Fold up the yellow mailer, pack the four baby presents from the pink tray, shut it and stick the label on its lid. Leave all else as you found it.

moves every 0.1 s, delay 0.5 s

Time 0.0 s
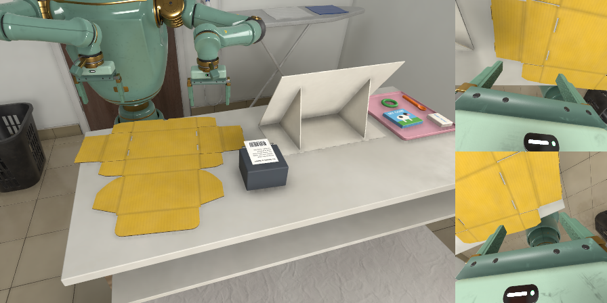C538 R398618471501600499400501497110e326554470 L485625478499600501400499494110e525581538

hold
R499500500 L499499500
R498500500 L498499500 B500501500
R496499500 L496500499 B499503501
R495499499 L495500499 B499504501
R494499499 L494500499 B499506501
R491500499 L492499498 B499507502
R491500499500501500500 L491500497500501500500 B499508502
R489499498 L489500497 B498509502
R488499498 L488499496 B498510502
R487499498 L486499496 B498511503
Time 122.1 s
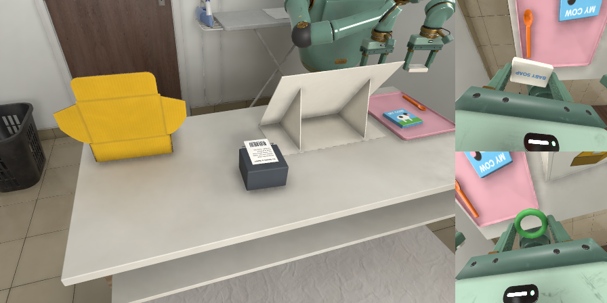C538 R640620532502600499402501481064e569586539 L690619538499600500400499495074e751547573

hold
R500500500
hold
hold
B500499500
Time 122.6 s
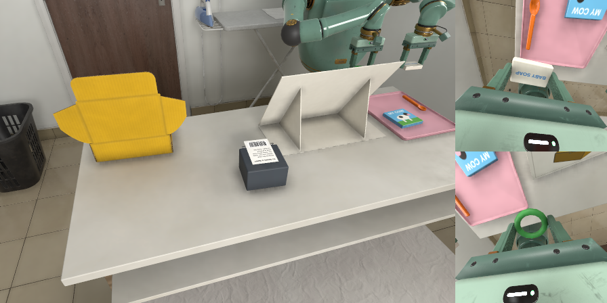C538 R632619534502600499401502483064e562584540 L688619543499600501402499481074e750545573

B501495500
B502490500
B503485500
B504479500
B504474500
B505469500
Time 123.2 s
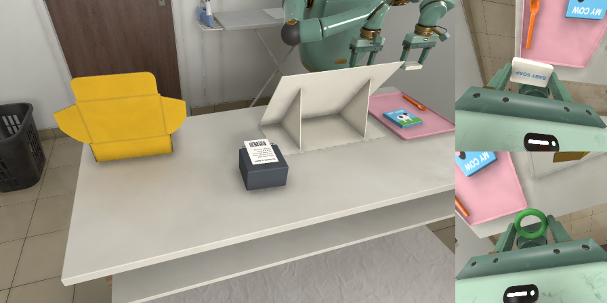C538 R632619534502600499401502483064e561584540 L687619542499600501402499481074e749546573

B506464500
B507460500
B508455500
B509451500
B510448500
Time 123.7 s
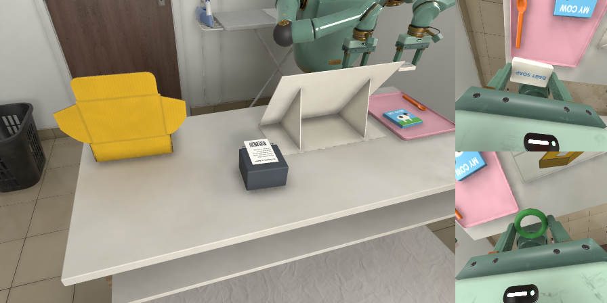C538 R621619530502600499401502483064e549584536 L676619539499600501402499481074e737546569

B510444500
B510440500
B511437500
B511435500
B512433500
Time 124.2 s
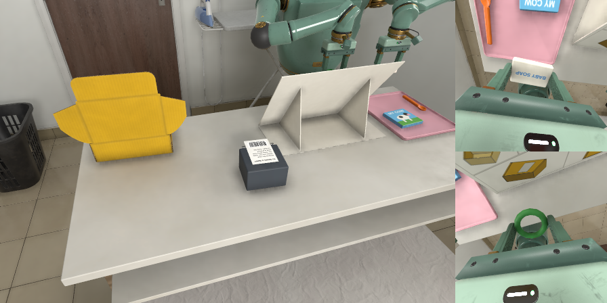C538 R600619524502600499401502483064e530584531 L655619533499600501402499481074e718546563

B512432500
B512430500
B513429500
B513429500
B512429500
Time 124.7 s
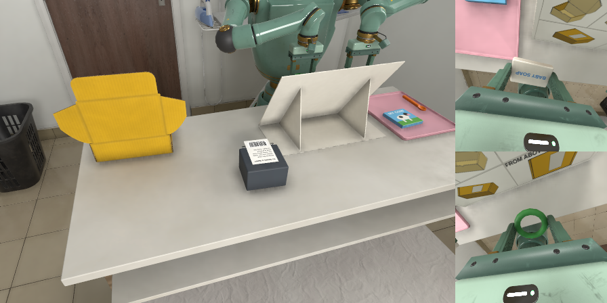C538 R563619514502600499401502483064e490584519 L619619522499600501402499481074e677546552

B512429500
B513429500
B513430500
B512432500
B511434500
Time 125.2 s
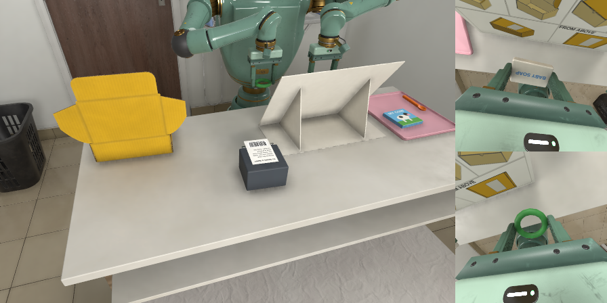C538 R525619502502600499401502483064e451584508 L581619511499600501402499481074e639546541

B511436500
B511439500
B511442500
B510445500
B509449500
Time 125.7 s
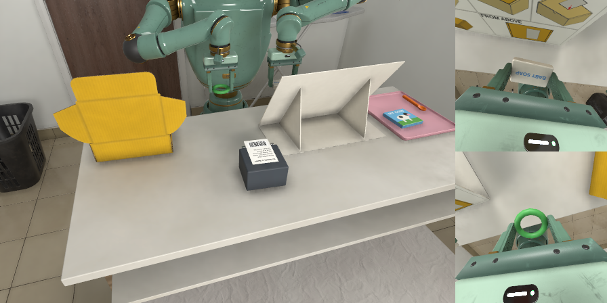C538 R487619491502600499401502483064e414584497 L543619500499600501402499481074e602545530

B508453500
B507457500
B507461500
B506466500
B505471500
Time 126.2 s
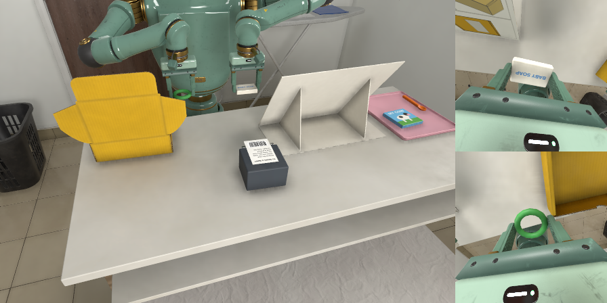C538 R455619482502600499401502483064e383584488 L511619491499600501402500481074e571545520

B504476500
B503482500
B503487500
B502492500
hold
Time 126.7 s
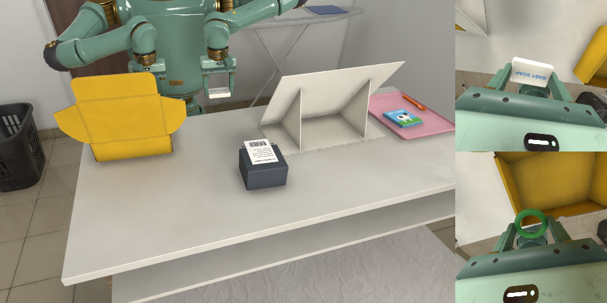C538 R435619476502600499401502483064e366584483 L491619485499600501402500481074e554545516

hold
hold
hold
R500500499
R505504493
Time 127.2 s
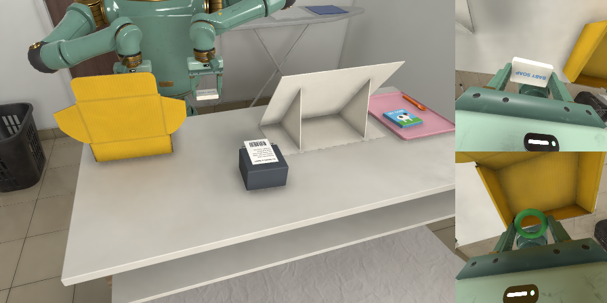C538 R426619473502600499401502483064e357584480 L482619482499600501402500481074e544545513

R510508486
R512513481
R512516480
R511521481e516522505
R509525481e516526508
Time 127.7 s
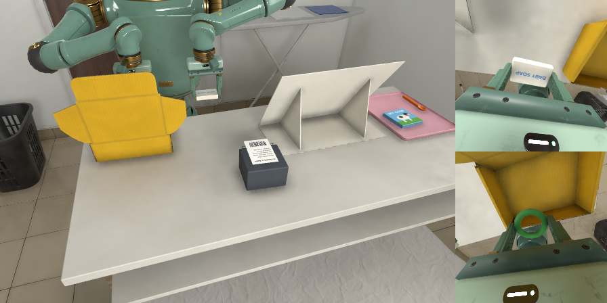C538 R427619473502600499401502483064e358585480 L482619483499600501402499481074e545545513

R507530483e514527510
R505532486e512527511
R503531492e509525511
R502528497e506521511
R501525500
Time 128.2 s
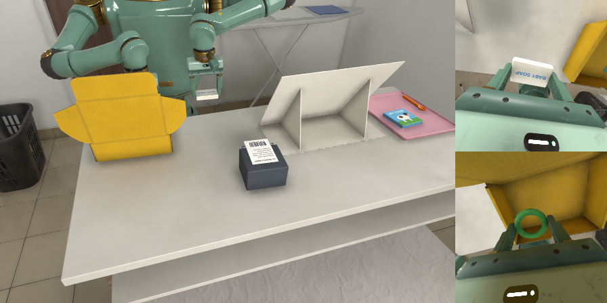C538 R433629462502600500401502483064e367594482 L482619483499600501402499481074e545545513

R500521501
R500515500
R500510500
R500506501
R500504501
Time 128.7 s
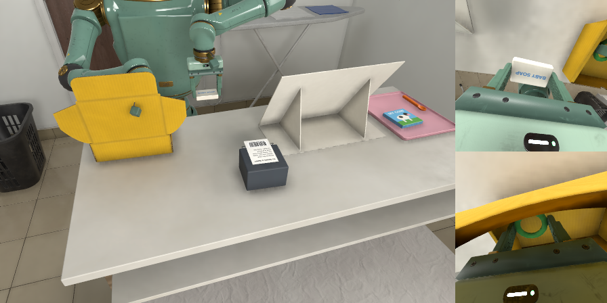C538 R435645457502600500401501483064e371607488 L482619482499600501402499481074e545545513

hold
hold
R500499501
hold
R499500501500500500514
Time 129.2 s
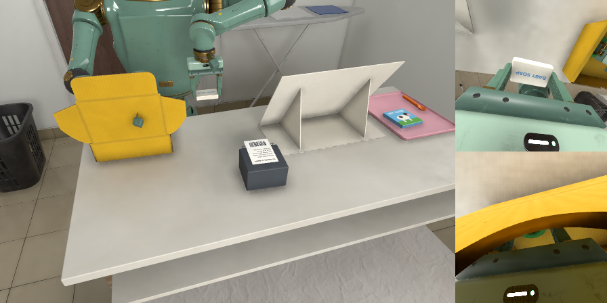C538 R435652457502600499401502483064e372610490 L482619482499600501402499481074e545546513

R499500500500500500507
R500499500
hold
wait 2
R500499501
R500495501
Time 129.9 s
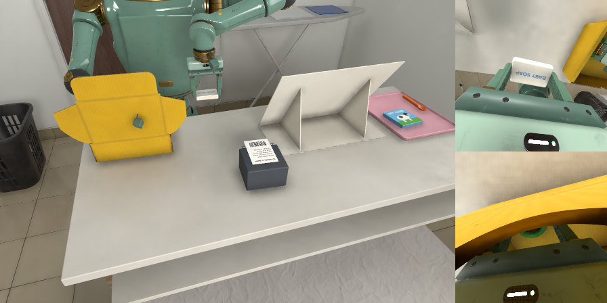C538 R435653457502600499401502483078e372610490 L482619483499600501402499481074e545546513

R500490500
R500481501
R499472503
R498466504
R495464505e493477488
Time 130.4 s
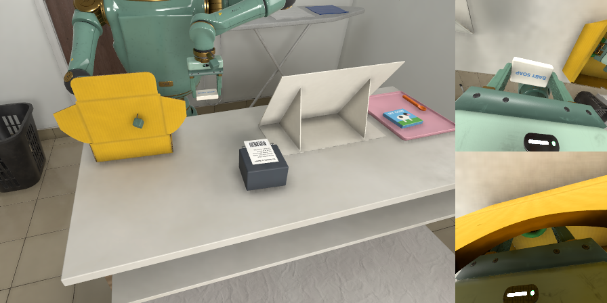C538 R435652457502600499401502483071e372610490 L482619482499600501402499481074e545546513

R489462507e486474489
R482463509e479472490 L498499500
R473472510e472478495 L488500498
R466482510e466485501 L478501496
R460488509e461489505 L472501494
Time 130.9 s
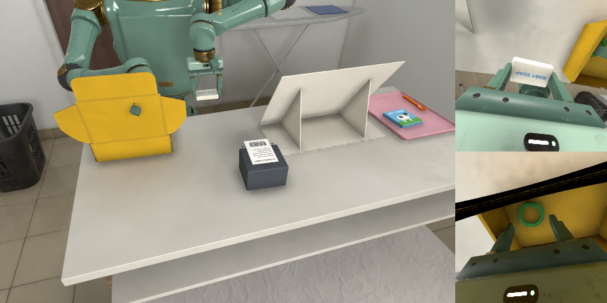C538 R435638459502600499401502483071e369600484 L482619483499600501402499481074e545546513

R456489508e459491509 L469500493
R453491505e458493513 L466500493
R451493503e458494517 L463501493
R450496503e459496521 L461504493
R452497503e462497523 L459505492
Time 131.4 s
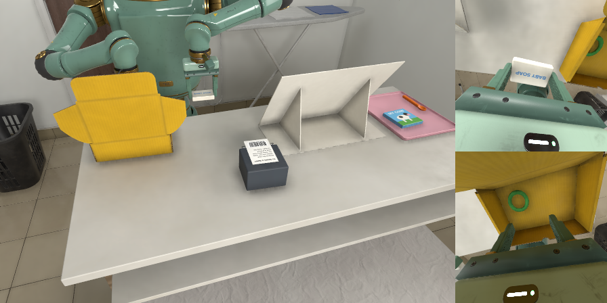C538 R423624463502600498402502483071e356591482 L477620481499600501402500481074e540545509

R454498502e466498523 L455507491
R459499501e471498522 L452511490
R475500501e484498514 L456515490
L464519492
L478525495
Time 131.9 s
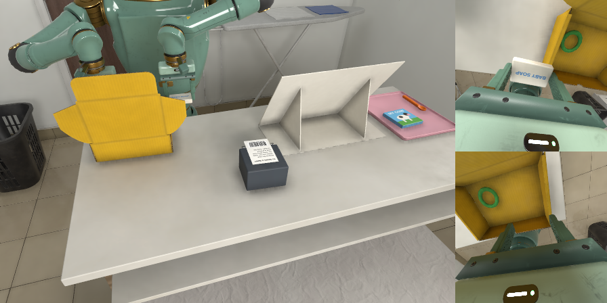C538 R395620465502600499402502483071e329587493 L456621477500600502402500481074e518545497

L490531498
L496532500
R500499501 L498531500
L500529500
L501525501
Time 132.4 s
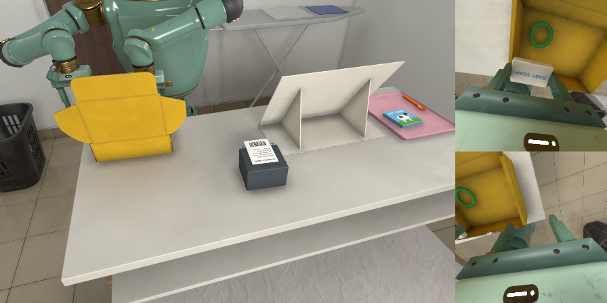C538 R381619466502600499402502483071e321587499 L433630472500600502402500481074e497553491

L501518501
L500511501
L500506501
L501503501
L501501500
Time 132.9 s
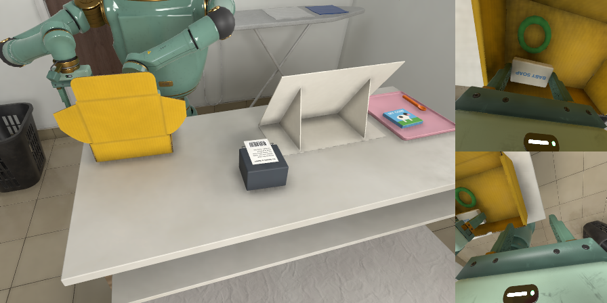C538 R381619466502600499401502483071e321587499 L431647471499600501402500481074e494565490

hold
hold
L500499501499499500514
L500499501499499500508
L500500500500500500500
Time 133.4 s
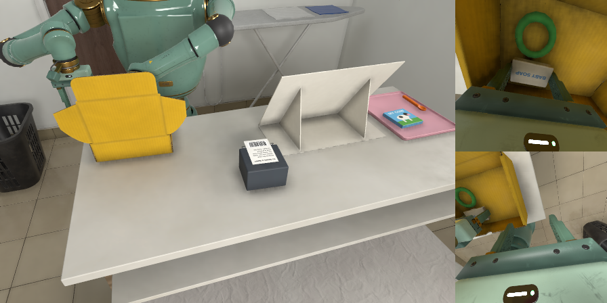C538 R381619466502600499401502483071e321587499 L431652472499600501402499481074e494567490

L500500500
L500499501
L500495501
L501490500
L501481500
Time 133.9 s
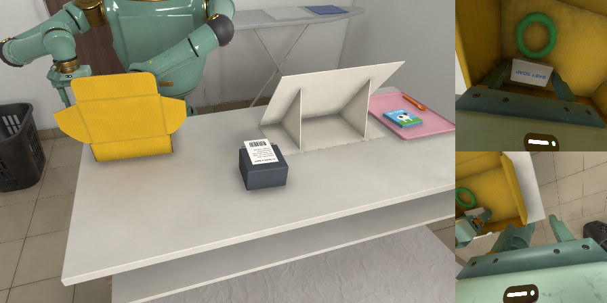C538 R381619466502600499401502483071e321587499 L431652472499600500402499480082e494567490

L501473500
L502467500
L504463501
L511461504
L519463506
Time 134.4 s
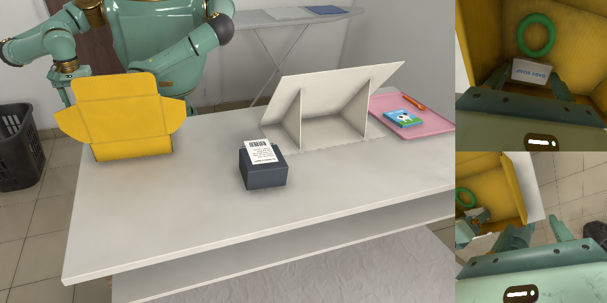C538 R381619466502600499401502483071e321587499 L431649471499600500402499480082e495564490

L526470507
L532478508
L536485508
L538489508
L539493508
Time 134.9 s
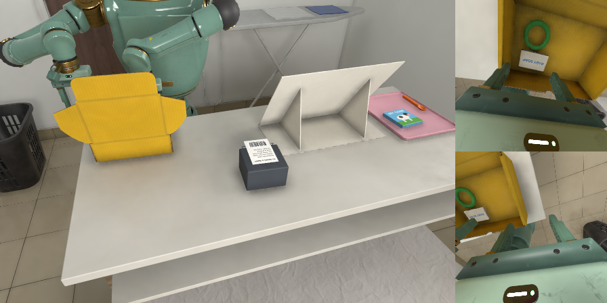C538 R381619466502600499401502483071e321587499 L435630472499600500402499480082e502550492

L536497508
L522499505
hold
hold
hold
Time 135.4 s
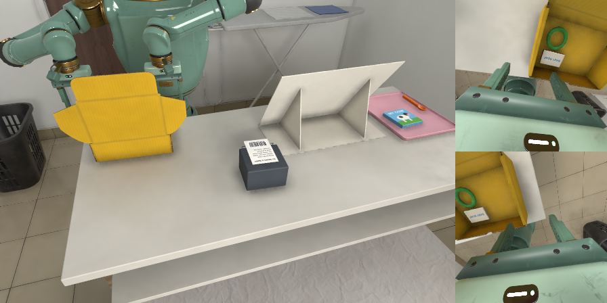C538 R381619466502600499401502483071e321587499 L453620476499600500402499480082e521544498

hold
B500502500
B499505500
B499510501
B499514501
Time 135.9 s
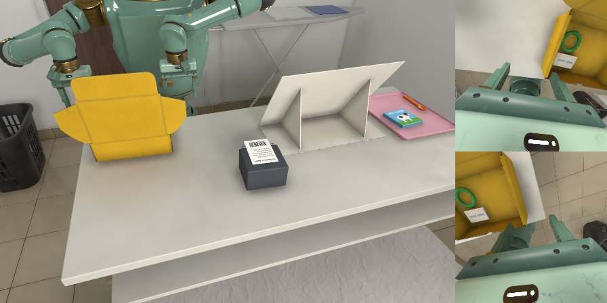C538 R381619466502600499401502483071e321587499 L461619478499600500402499480082e526543501

B498518501
B497522502
B497525502
B496529502
B496533502
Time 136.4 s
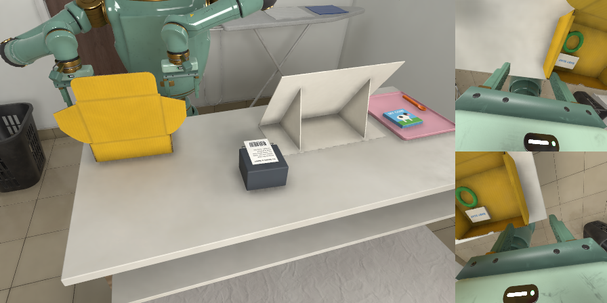C538 R384619466502600499402502483071e325587500 L464619479499600501402499480082e530543502

B496536503
B495539503
B495543503
B494546504
B494549504
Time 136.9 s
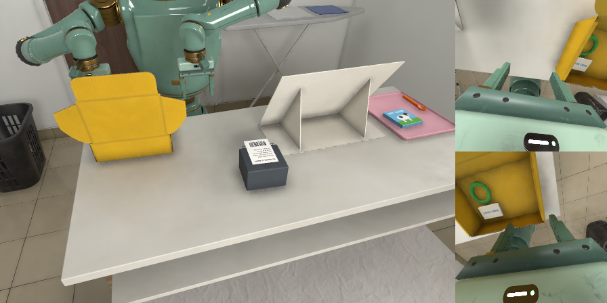C538 R399619469502600499402502482071e341587503 L479619482499600501402499479082e546543506

B494551504
B493553504
B493556504
B493558504
B493560504
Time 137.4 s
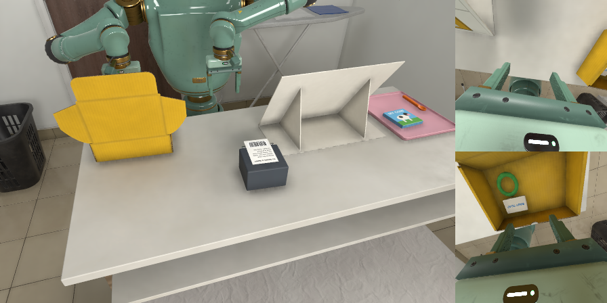C538 R421619474502600499402502481071e360587506 L500619488499600501402499478082e565543512

B493561505
B492562505
B492564505
B492565504
B492565504
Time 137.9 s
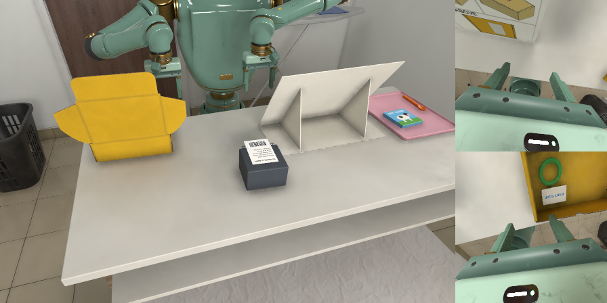C538 R452619481502600499402502479071e391587512 L531619496499600500403499477082e596543521

B492565505
B492565505
B492565505
B492564505
B492563505
